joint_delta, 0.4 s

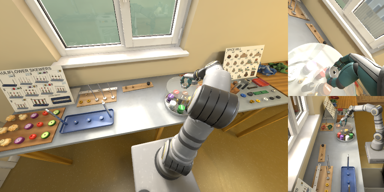R joints 32 9 -12 100 40 56 -75, 436 -228 186, 1 -1 -100, 98 21 1, 27, tips 12 19 104, 19 59 106, 3 57 105. Torso joints 445. Base. Camera 16 142 634, 64 -13 -75, -20 -98 0

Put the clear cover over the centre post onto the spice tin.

R524499495573538485395485t503525492i499482494m500494498 B500500500
